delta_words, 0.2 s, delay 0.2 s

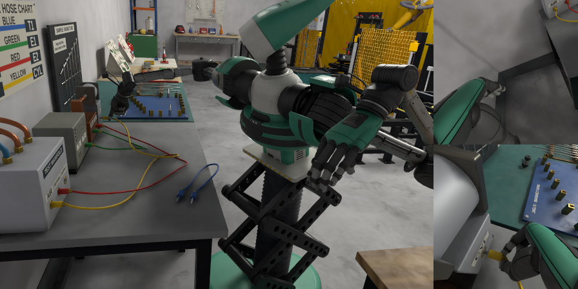R -475 469 1430, -42 87 -28, -14 24 96, 0, tips 11 35 124, 16 54 125, 6 45 63, -10 42 56, -22 42 51. L 250 288 577, 0 100 0, 85 0 53, 96, tips 15 12 123, 21 -106 124, 4 -106 125, -13 -107 122, -28 -104 102. Base. Camera 520, 2 38 93, 100 -5 0

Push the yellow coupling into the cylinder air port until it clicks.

R left 7 near 4 tipleft 1t508527488i505475487m500500500r500500500l501499501 L left 3 tipaway 0 B500500501
